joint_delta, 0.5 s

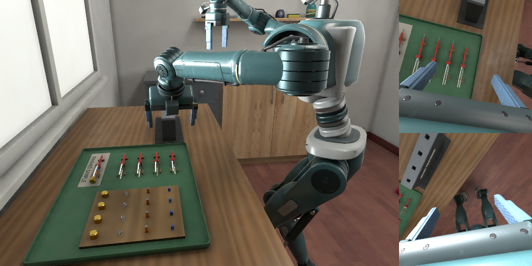R joints 103 10 -68 84 -78 115 -100, 417 -3 331, 0 0 -100, 0 -100 0, 110. L joints 79 114 -82 119 -65 66 131, 314 433 157, 33 -38 -87, -75 -66 0, 110. Torso joints 376. Base. Camera -187 1048 442, 51 -77 -38, -84 -55 0

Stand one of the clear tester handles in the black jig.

L485498471501489461486461
